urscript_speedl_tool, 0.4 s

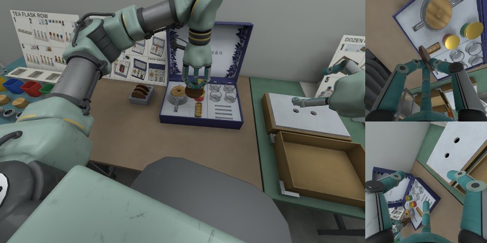R 375 267 301, 16 63 76, -16 78 -61, 95, tips 0 -56 147, 49 28 147, -48 28 147. L 44 327 414, -1 100 0, 10 0 99, 5, tips 0 16 147, 7 -4 146, -7 -4 145. Base. Head 22 52. Camera 515, 0 79 61, 100 0 0

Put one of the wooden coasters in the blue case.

speedl(in_tool([0.001, 0.000, 0.000, 0.00, 0.00, 0.00]), a=5) # right
rq_move(83) # right
set_thumb([0.000, 0.000, 0.000]) # right
set_index([0.000, 0.000, 0.000]) # right
set_middle([0.000, 0.000, 0.000]) # right
speedl(in_tool([-0.192, -0.044, 0.019, 0.00, 0.00, 0.00]), a=5) # left
rq_move(255) # left
set_thumb([0.000, 0.000, 0.000]) # left
set_index([0.000, 0.000, 0.000]) # left
set_middle([0.000, 0.000, 0.000]) # left
set_base([0.000, 0.000, 0.000])
set_head([0.00, 0.00])
